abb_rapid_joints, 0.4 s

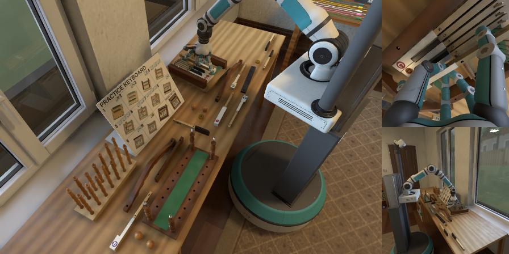R joints -6 51 91 1 34 86, 657 64 87, 7 2 -100, 15 -99 -1, 7, tips 0 -12 146, 90 -29 145, 6 9 146, -6 10 145, -100 -33 140. Torso joints 672. Base. Camera -171 982 1017, 44 -45 -77, -71 -71 0
MoveAbsJ [-5.8,50.8,90.8,1.0,34.1,86.5], vmax, fine, tool0;
g_MoveTo 7.4;
Set_thumb [0.0,-12.5,146.4];
Set_index [89.6,-28.7,145.3];
Set_middle [6.0,9.4,146.4];
Set_ring [-6.4,9.5,145.3];
Set_little [-100.0,-32.6,139.9];
Set_torso [672.2];
Set_base [0.0,0.0,0.0];

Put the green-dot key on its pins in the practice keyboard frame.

MoveAbsJ [-5.8,51.3,90.6,1.0,33.8,86.4], vmax, fine, tool0;
g_MoveTo 0.0;
Set_thumb [0.0,-5.9,142.4];
Set_index [89.9,-28.9,144.9];
Set_middle [3.1,2.3,142.4];
Set_ring [-3.9,4.1,142.3];
Set_little [-100.3,-32.4,139.8];
Set_base [-0.1,0.2,0.0];
